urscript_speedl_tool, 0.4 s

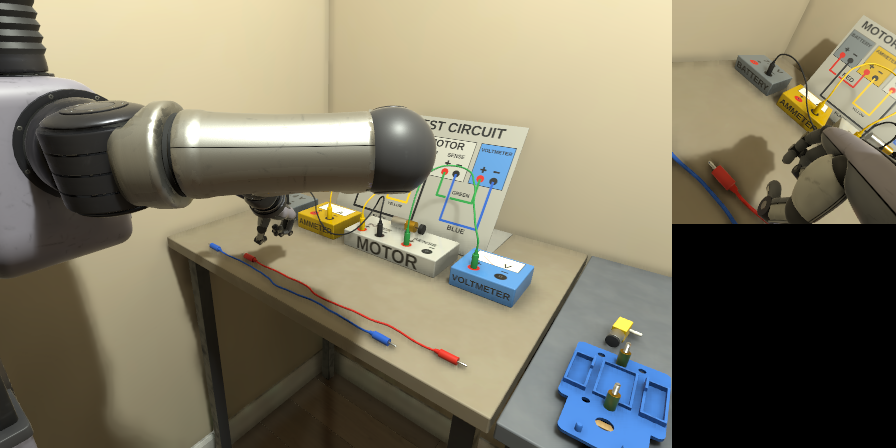R -130 349 731, -27 95 16, 54 1 84, 14, tips 14 21 90, 14 58 91, 6 37 62, -8 34 55. Base. Camera 404, 1 39 92, 100 -1 0

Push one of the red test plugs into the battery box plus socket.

speedl(in_tool([0.047, -0.047, 0.067, -0.09, 0.37, 0.19]), a=5)
rq_move(211)
set_thumb([0.000, 0.000, 0.000])
set_index([0.000, 0.000, 0.000])
set_middle([0.000, 0.000, 0.000])
set_ring([0.000, 0.000, 0.000])
set_base([0.000, 0.000, 0.000])
